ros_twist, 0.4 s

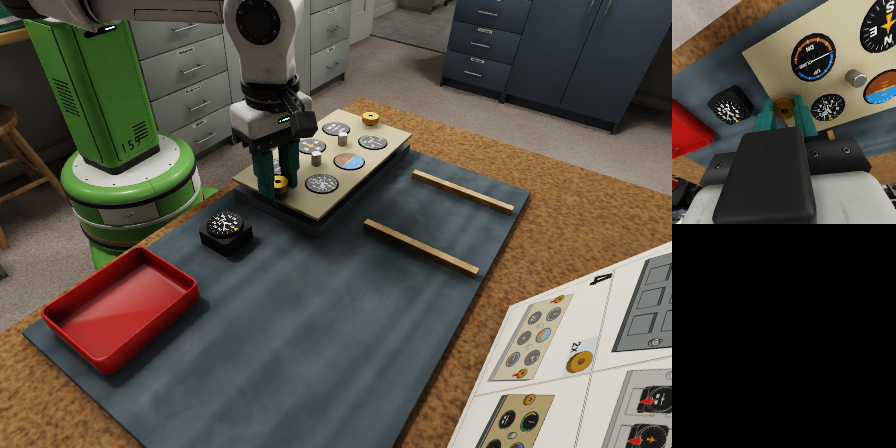R 731 -278 67, 1 0 -100, 32 95 1, 29. Camera 1037 -670 421, -35 66 -66, 87 50 4

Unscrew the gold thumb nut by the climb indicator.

twist: {linear: {x: 0.000, y: 0.000, z: 0.003}, angular: {x: 0.00, y: 0.00, z: 0.01}}
gripper: {position: 0.045}
